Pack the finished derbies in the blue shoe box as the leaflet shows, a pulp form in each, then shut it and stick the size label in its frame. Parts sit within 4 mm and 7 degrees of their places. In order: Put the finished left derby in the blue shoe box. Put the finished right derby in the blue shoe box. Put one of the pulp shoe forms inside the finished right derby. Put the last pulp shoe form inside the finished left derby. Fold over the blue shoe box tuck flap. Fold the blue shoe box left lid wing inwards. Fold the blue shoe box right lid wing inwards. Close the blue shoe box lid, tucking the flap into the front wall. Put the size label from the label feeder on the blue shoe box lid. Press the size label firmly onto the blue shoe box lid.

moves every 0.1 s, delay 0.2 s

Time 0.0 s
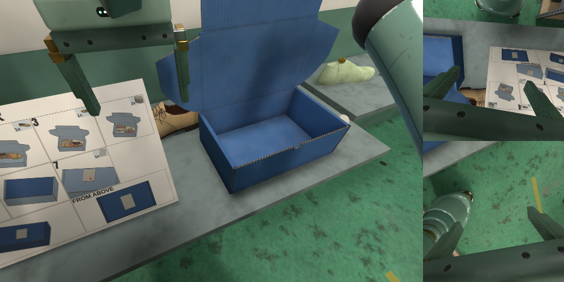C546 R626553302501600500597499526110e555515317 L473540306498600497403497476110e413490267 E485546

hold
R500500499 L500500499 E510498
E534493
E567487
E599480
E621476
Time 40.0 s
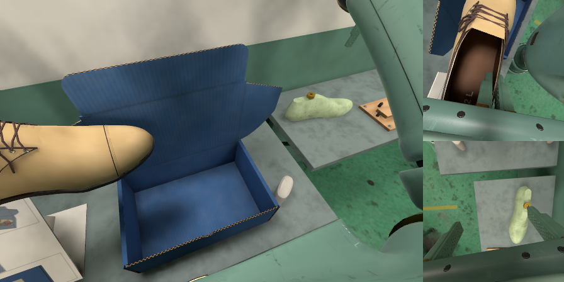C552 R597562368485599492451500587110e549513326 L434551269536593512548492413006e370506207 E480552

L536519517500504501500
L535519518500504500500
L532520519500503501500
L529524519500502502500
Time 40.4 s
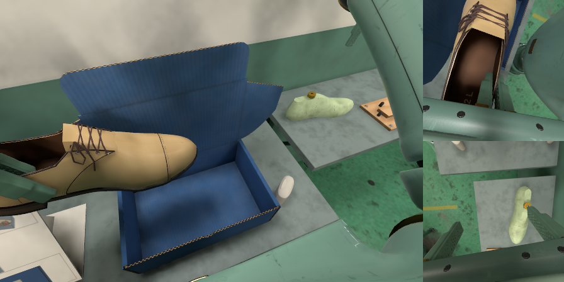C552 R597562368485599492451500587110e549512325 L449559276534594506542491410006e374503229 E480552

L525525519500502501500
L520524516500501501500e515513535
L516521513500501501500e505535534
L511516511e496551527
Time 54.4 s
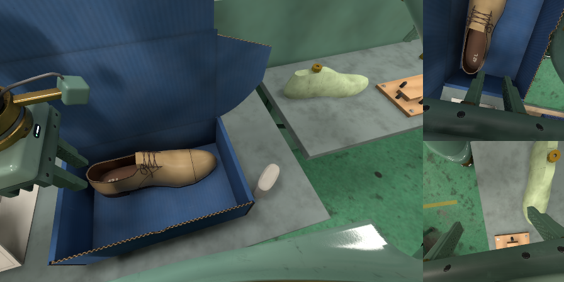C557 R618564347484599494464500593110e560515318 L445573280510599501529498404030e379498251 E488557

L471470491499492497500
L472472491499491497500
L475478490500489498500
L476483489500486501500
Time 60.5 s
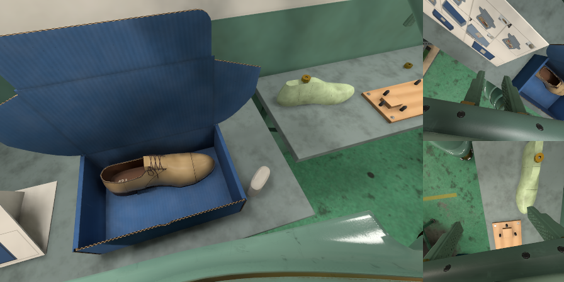C557 R618559355491600497462500593110e561515319 L379549255496598520577490563030e387502173 E488557

R500486512503496493500
R499484514503495492500e494507502
R497481514504495491500 Le500500500
R495481515504494491500e493509502
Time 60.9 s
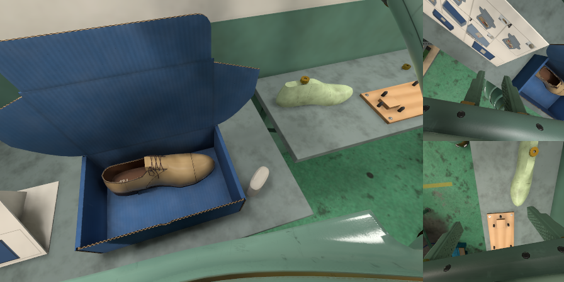C557 R618553360501600501457500590110e559517320 L379549255496598520577490563030e387501173 E488557

R492479516504493490500e494510502 Le498497499
R489483518503492490500e493513502
R485480521503490489500e492509501
R481484521502489489500e491513502
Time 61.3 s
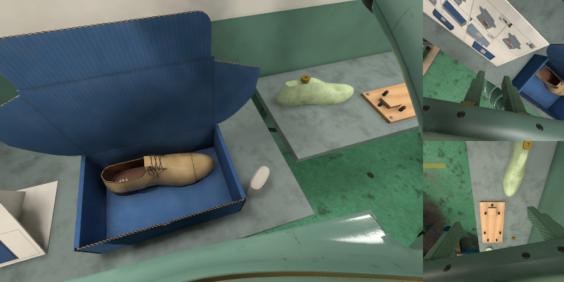C557 R616545366513599506450501587110e556520321 L379549255496598520577490563030e387501174 E488557

R476484522502488489500e490512502
R472485524501487488500e489512501
R467486524500485488500e489512500
R465491521500486488500e489515500
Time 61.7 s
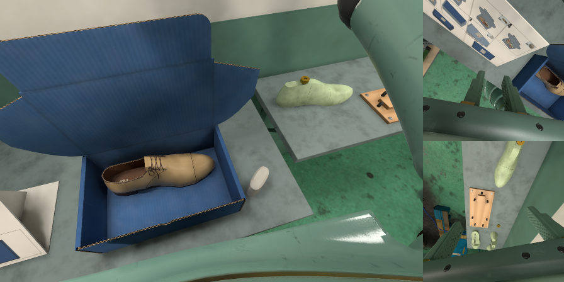C557 R608538375527595512438508578110e552525322 L379550256496598520577490563030e387501174 E488557

R481493512500496485500e495518501
R519490492504518480500
R556483470511539473500e524531503
R567471455518548467500
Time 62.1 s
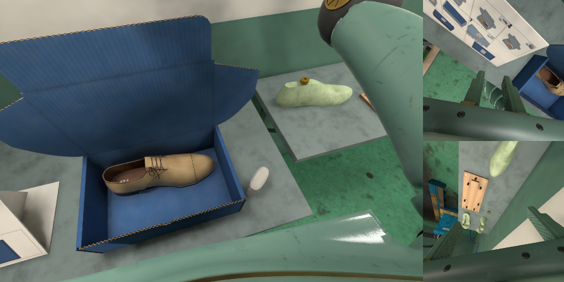C557 R596534383547587516433524570110e549531322 L379550256496598520577490563030e387501174 E488557

R557463449523547462500
R538456449526543456500
R519453452528537451500
R500454457530529447500
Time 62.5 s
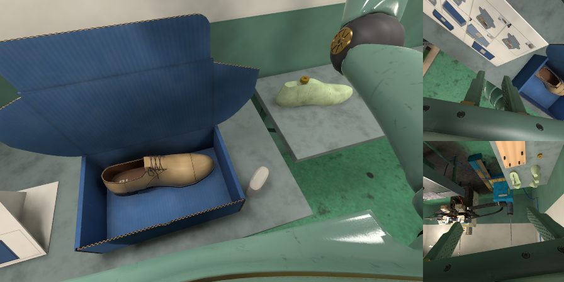C557 R621520365585551491502515599110e559544322 L379549255496598520577490563030e387501173 E488557

R482458463531520443500
R466466470531511441500
R461475473532504441500
R467483472533497444500
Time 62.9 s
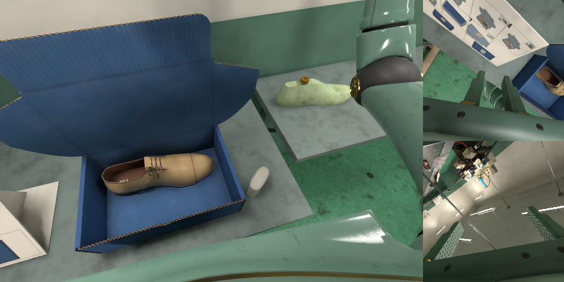C557 R618500347593488465526456586110e575559317 L379549255496598520577490563030e387501173 E488557

R474488470533491446500
R476493470532485446500
R477497471529480447500e544494471
R480499471525476447500
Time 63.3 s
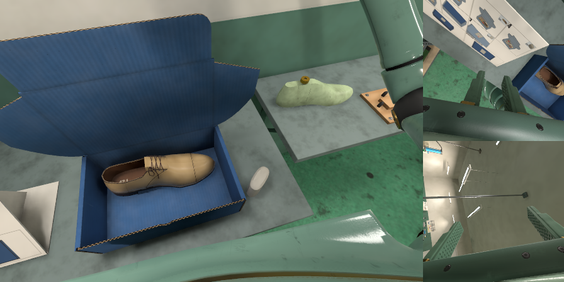C557 R603494335566441454467422553110e595565307 L379549255496598520577490563030e387501173 E488557

R484500471521472447500e541484467
R486502470517469447500
R485504471512466448500
R476505478502473450500
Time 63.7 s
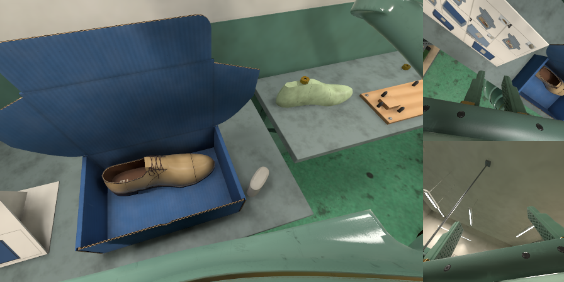C557 R594497323530420448407462505110e613561294 L379550256496598520577490563030e387502174 E488557

R462504498492502464500
R453502521489533481500
R451502539492549490500e501492502
R455506549493553490500
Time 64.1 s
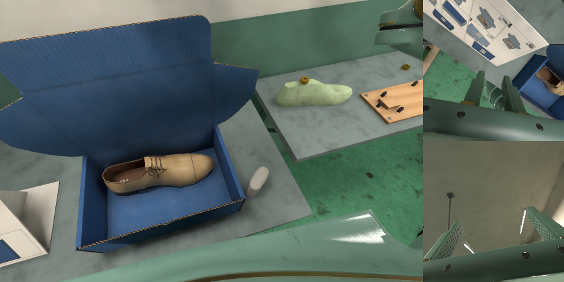C557 R582500318487412455403520488110e626549282 L379550256496598520577490563030e387502174 E488557

R461511555494553487500e501489501
R467518559494551483500
R474524563494550479500e502488499
R482532566494548476500e502488499
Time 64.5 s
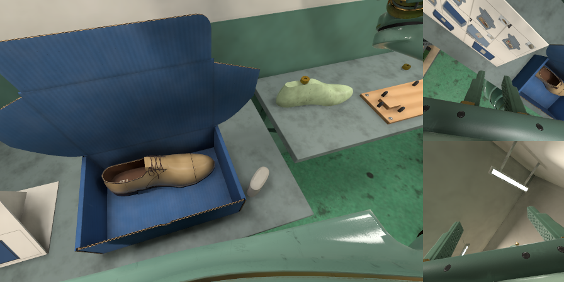C557 R563504340451414488423536553110e625547283 L379550256496598520577490563030e387502173 E488557

R491538566494546473500
R501545564493543470500e502490498
R511551561492540468500
R520555556492537465500e503489498
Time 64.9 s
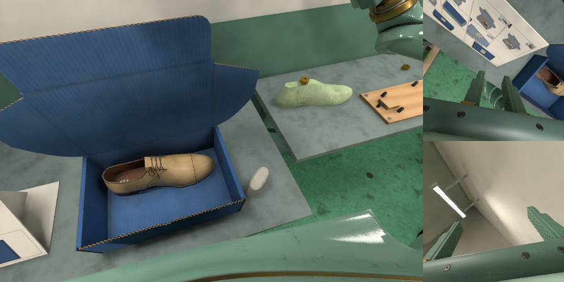C557 R557520369431436535488558581110e626543283 L379550256496598520577490563030e387502174 E488557

R528561549490533463500
R537561541489529462500e503491496
R543562531487525462500e502490497
R543555521487521464500e502490497
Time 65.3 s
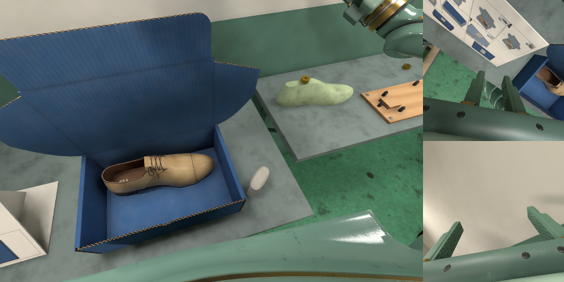C557 R565540389435472571548557566110e626539283 L379549255496598520577490563030e387501173 E488557

R533541513486516468500
R518522507486510473500
R506508500486505477500e499487502
R498504493486500479500
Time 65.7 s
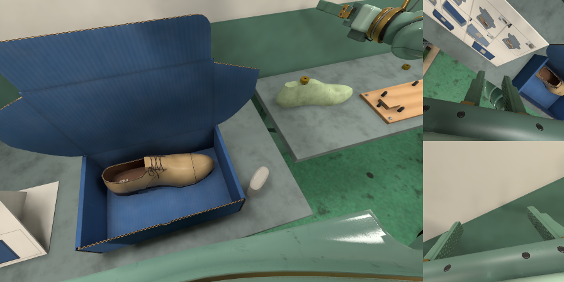C557 R584565399459520589589528535110e627536282 L379550256496598520577490563030e387502174 E488557

R494504487485496480500
R493504483485494481500
R493504479485492482500
R492502475486489483500e498488501
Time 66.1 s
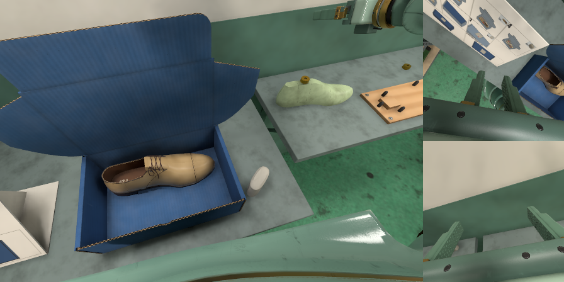C557 R584567396468545583594509532110e626531283 L379549255496598520577490563030e387501174 E488557

R492500472486487484500
R492499470487485484500
R493499468487483485500e498490500
R493496468488482486500
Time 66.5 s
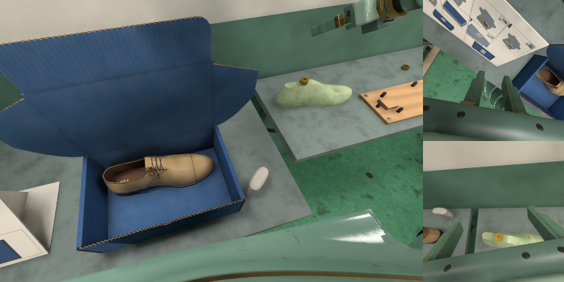C557 R581569384471570565588492548110e626528283 L379551256496598520577490563030e386502174 E488557

R495494467489482487500
R496493468489482488500e498489499
R497492469490481488500
R499491470491481489500
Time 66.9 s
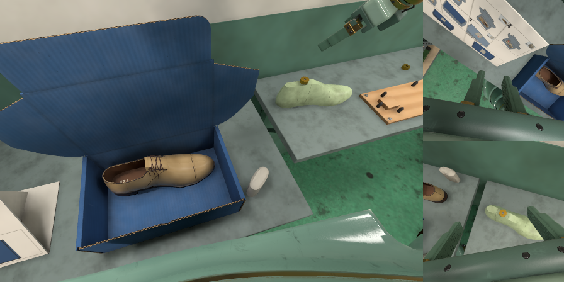C557 R578567370472585544570486570110e626524282 L379550256496598520577490563030e386502174 E488557

R501491471492482490500e499490498
R502491472493482491500
R502490475494483492500
R503491478494484493500
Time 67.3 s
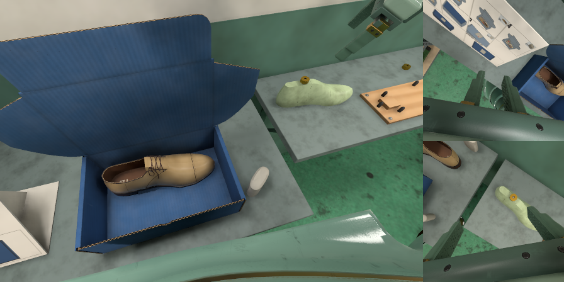C557 R578563358477594526545487588110e625520281 L379550256496598520577490563030e387502174 E488557

R503491480494484493500e498492499
R503492481495485494500
R503492483496487495500
R504492486497489496500
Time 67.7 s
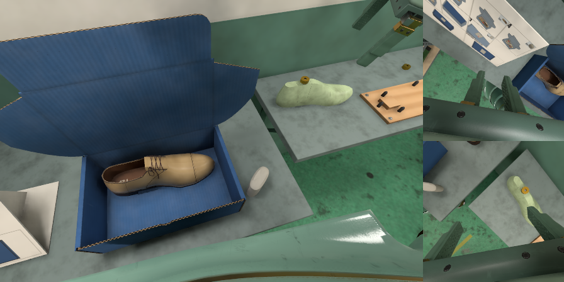C557 R579559349482597513521491597110e625517280 L379549255496598520577490563030e387501173 E488557

R504493488497490496500
R504495489497491496500e499493498
R503495491498492497500
R502496493499494498500
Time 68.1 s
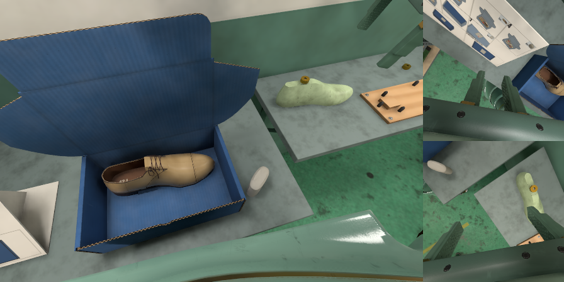C557 R580556343486599506504494600110e625516279 L379549255496598520577490563030e387501174 E488557

R501497495499496499500
R501498497499497499500
hold
hold
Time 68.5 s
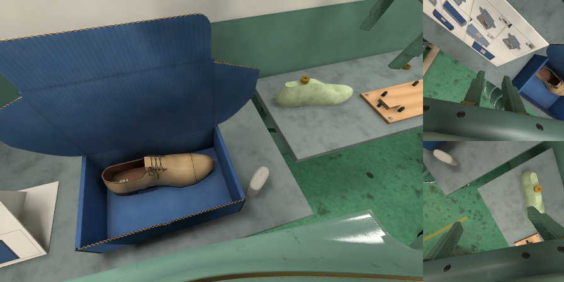C557 R581554340488599503496496600110e625514278 L379549255496598520577490563030e387501174 E488557

B500500501
B500497509
B499490525
B499484543
B499480556
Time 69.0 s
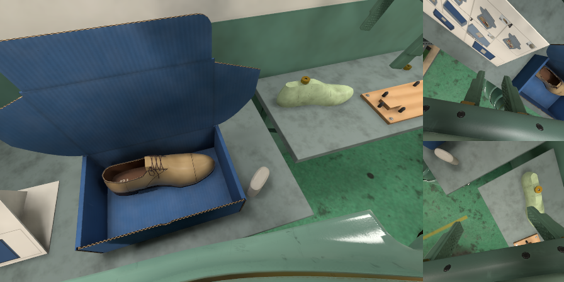C557 R581554340489599503495496600110e625514279 L379549255496598520577490563030e388501173 E488557

R502500500 B500477561
B500478558
B499482549
B499488534
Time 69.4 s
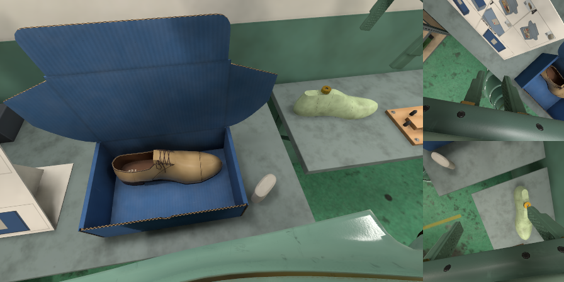C557 R581554340489599503495496600110e625514279 L379549255496598520577490563030e387501174 E488557

hold
hold
hold
hold
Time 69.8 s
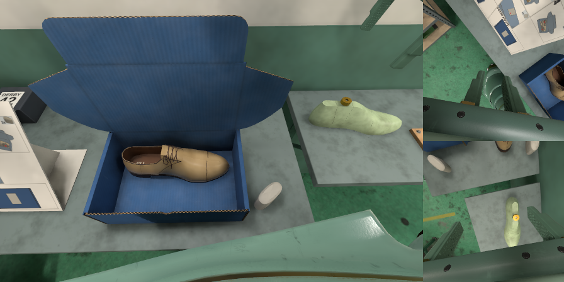C557 R581554340489599503495497600110e625514278 L379549255496598520577490563030e387502174 E488557

hold
hold
hold
R498500501
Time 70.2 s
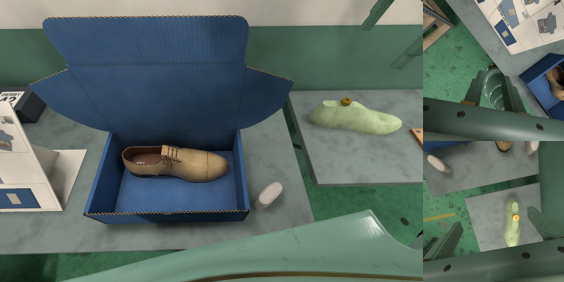C557 R581554340489599503495496600110e625514278 L379549255496598520577490563030e387501174 E488557

R492503505
R484507511500500500497e491498515
R474511518499501500500e485499524
R468514522499501499495
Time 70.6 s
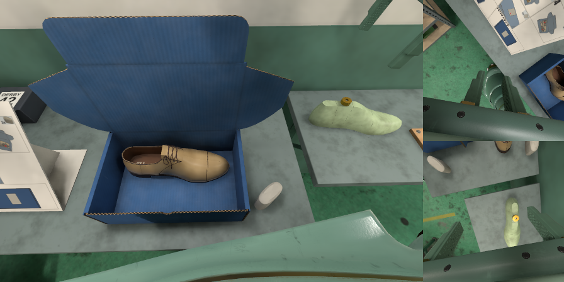C557 R579555341489599503495496600110e624513279 L379549255496598520577490563030e387501174 E488557

R464515523
R464514523500501500500
R464514523
R464515522500501500496
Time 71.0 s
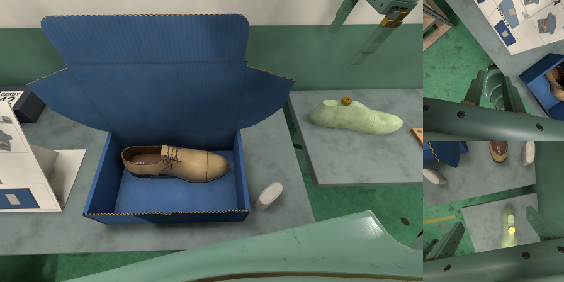C557 R567560349490599501496498600105e616510290 L379549255496598520577490563030e387501173 E488557

R463517518
R462518512
R461518507
R459518503
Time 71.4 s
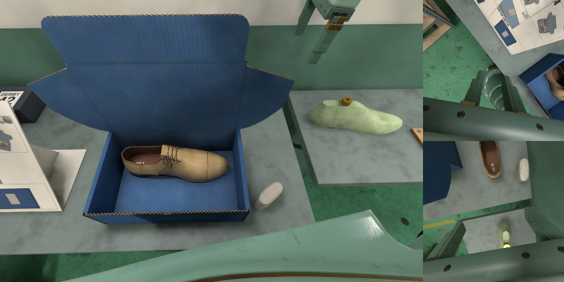C557 R554565358490600500497499600101e603509302 L379549255496598520577490563030e387501173 E488557

R458519502
R458519501500500501496
R459520501
R459520500e468505514
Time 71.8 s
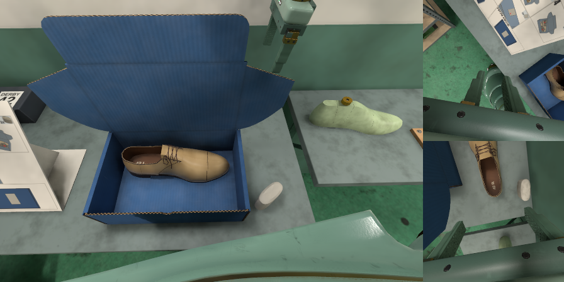C557 R535574361491600500497499600101e592511310 L379549255496598520577490563030e387501173 E488557

R461521500501500500500
R463523501
R467529500
R472533500501500500497
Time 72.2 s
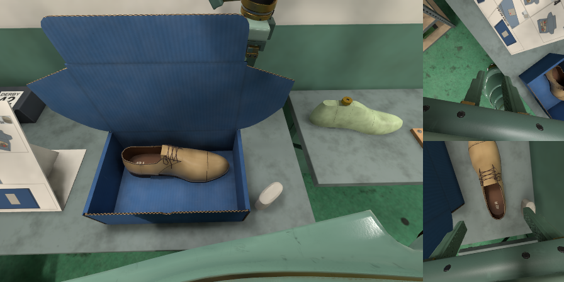C557 R518583361490600500497500600097e579513317 L379549255496598520577490563030e387501173 E488557

R477533500
R481529499
R486523499
R491516500e490507502
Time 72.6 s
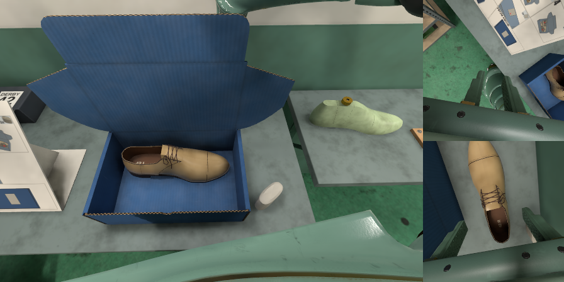C557 R506595361491600500497499600094e567521321 L379549255496598520577490563030e387501173 E488557

R496508500500500501500 Le499499500
hold
hold
hold
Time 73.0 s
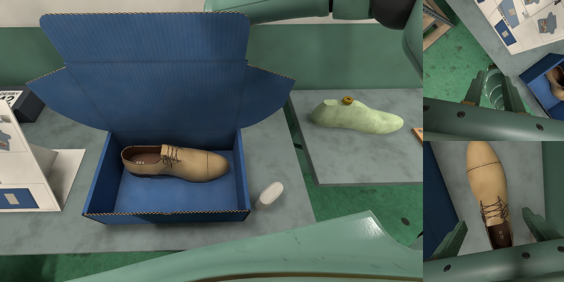C557 R501604361490600500497499600094e563524322 L379548255496598520577490563030e387501173 E488557

R499505500
R499511500500500500503
R499518499
R498522499
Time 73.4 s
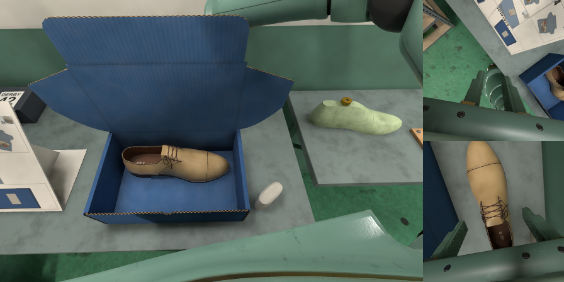C557 R501604361490599501497499600094e562526322 L379549255496598520577490563030e387501174 E488557

R498524499500501500495
R498524499500501500494
R498524499
R498524500
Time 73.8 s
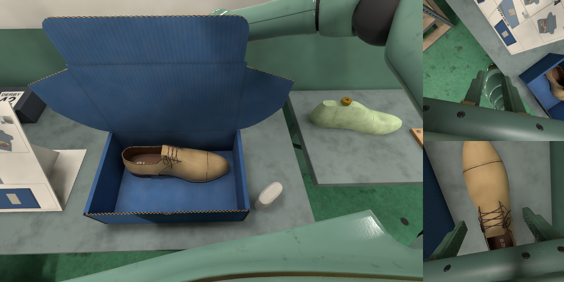C557 R500614361490600500497500600092e560531323 L379549255496598520577490563030e387501173 E488557

R498522500
R499519500
R499514499
R499509499
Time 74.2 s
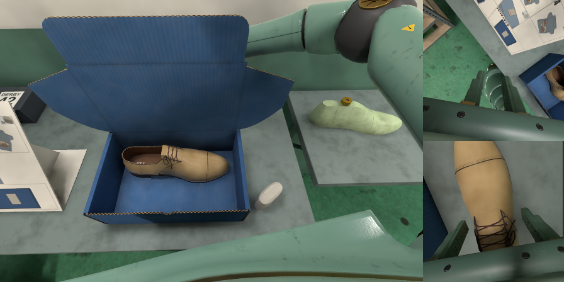C557 R499624361490600500498500600091e558538323 L379549255496598520577490563030e387501173 E488557

R500504499
hold
hold
R500499500501500500460
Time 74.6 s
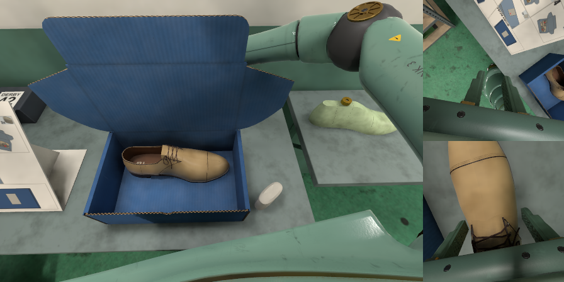C557 R499629360490600500498500600091e557541323 L379549255496598520577490563030e387501173 E488557

R500499500501500500460
R500500500500500500460
R500500499500500500490
R500500499500500500490
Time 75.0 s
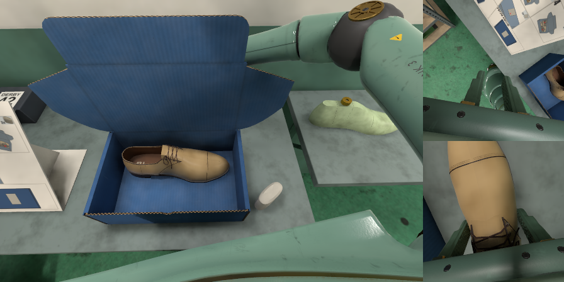C557 R499628360490599501498499600078e557541323 L379549255496598520577490563030e387501173 E488557

R500500500500500500490
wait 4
R501497500
R501493500
R501488500
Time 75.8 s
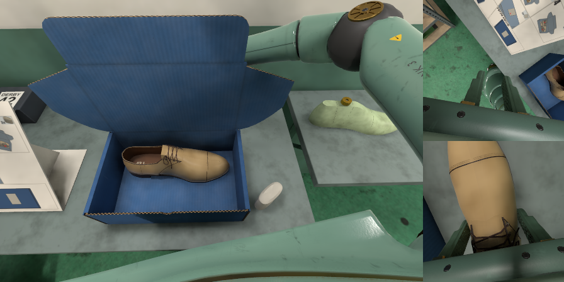C557 R499628361490600501498499600078e557541323 L379549255496598520577490563030e387501173 E488557

R500485500500499500500
R501482500
R501483499e502488500
R501485500
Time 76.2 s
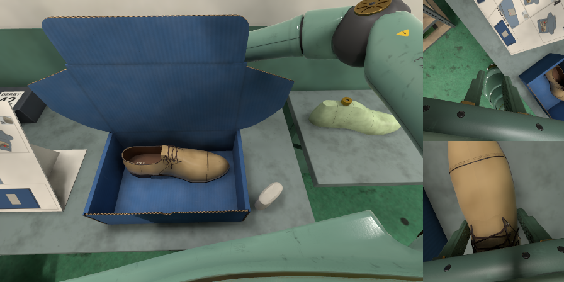C557 R499625361490600501497499600078e558539323 L379549255496598520577490563030e387501173 E488557

R500487500
R500491499
R500492500
hold
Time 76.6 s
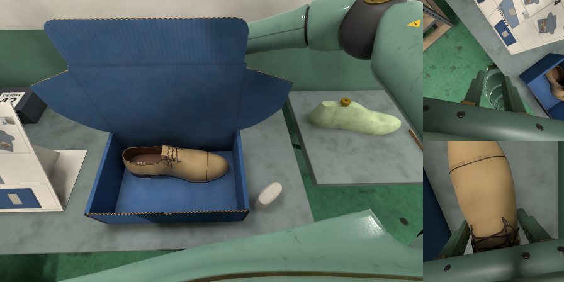C557 R499620361491600501497499600078e559536323 L379550256496598520577490563030e387502174 E488557

hold
hold
R503489499
R505478499
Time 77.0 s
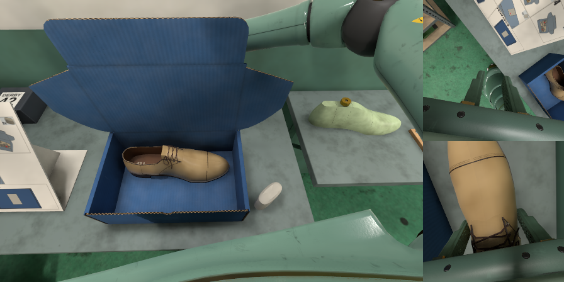C557 R499619361490600501497499600078e559535323 L379550256496598520577490563030e387502174 E488557

R508466499
R510460499499500501500e513475497
R511457500 Le501501500
R511457500
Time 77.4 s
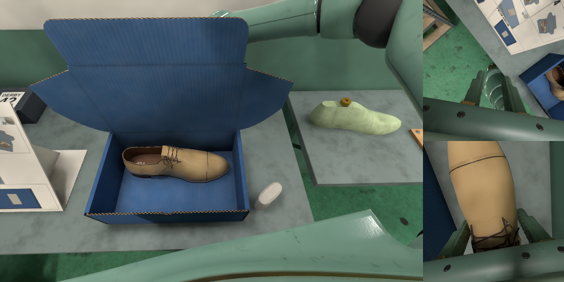C557 R501611361490600501497499600078e563530322 L379550256496598520577490563030e387502173 E488557

R511458499e512476494
R511455500 Le500500500
R511456498e510476492
R511460498 Le503504501
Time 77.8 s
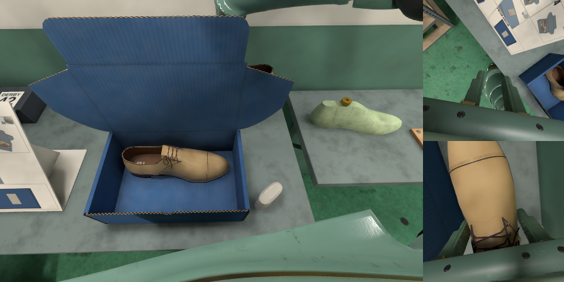C557 R506594361490599500497500600078e569520320 L379550256496598520577490563030e386502173 E488557

R510454501
R510454499
R509456498502500500500
R507455500505499500500
